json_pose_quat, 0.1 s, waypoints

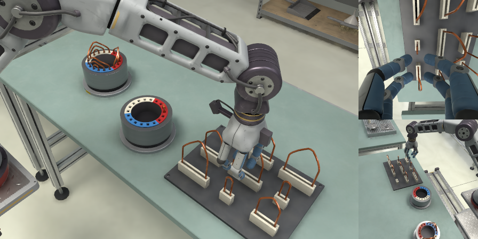R 674 -525 1018, 0 0 -100, 100 0 0, 19, tips 18 -17 147, 18 18 147, -18 17 147, -18 -17 147. Base. Camera 222 -743 1636, 53 47 -71, 66 -75 1
{"arm": {"position": [0.674, -0.525, 1.018], "rotation": [0.000, 0.708, 0.707, -0.001], "gripper": 0.019, "thumb": [0.018, -0.017, 0.147], "index": [0.018, 0.018, 0.147], "middle": [-0.018, 0.017, 0.147], "ring": [-0.018, -0.017, 0.147]}, "base": [0.000, 0.000, 0.000]}

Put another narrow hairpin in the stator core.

{"arm": {"position": [0.673, -0.528, 0.995], "rotation": [-0.003, 0.723, 0.691, -0.003], "index": [0.018, 0.017, 0.147]}}
